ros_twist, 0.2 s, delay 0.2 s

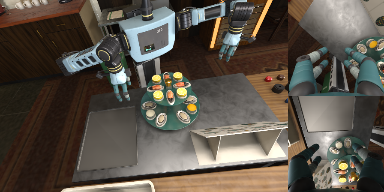R 391 -289 339, 0 1 -100, -93 37 0, 80, tips 18 -48 131, 19 48 131, -19 48 131, -19 -48 131. L 402 293 303, 0 -1 -100, 44 -90 0, 41, tips 18 29 131, 19 -28 132, -19 -28 131, -19 29 131. Base. Camera 864 -310 824, -63 14 -77, 39 91 -15

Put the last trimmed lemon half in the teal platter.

right_twist: {linear: {x: -0.012, y: -0.135, z: -0.016}, angular: {x: 0.00, y: 0.00, z: 0.00}}
right_gripper: {position: 0.080}
right_thumb: {thumb_x: 0.000, thumb_y: 0.000, thumb_z: 0.000}
right_index: {index_x: 0.000, index_y: 0.000, index_z: 0.000}
right_middle: {middle_x: 0.000, middle_y: 0.000, middle_z: 0.000}
right_ring: {ring_x: 0.000, ring_y: 0.000, ring_z: 0.000}
left_twist: {linear: {x: 0.000, y: 0.000, z: 0.000}, angular: {x: 0.00, y: 0.00, z: 0.00}}
left_gripper: {position: 0.041}
left_thumb: {thumb_x: 0.000, thumb_y: 0.000, thumb_z: 0.000}
left_index: {index_x: 0.000, index_y: 0.000, index_z: 0.000}
left_middle: {middle_x: 0.000, middle_y: 0.000, middle_z: 0.000}
left_ring: {ring_x: 0.000, ring_y: 0.000, ring_z: 0.000}
cmd_vel: {linear: {x: 0.000, y: 0.000}, angular: {z: 0.00}}
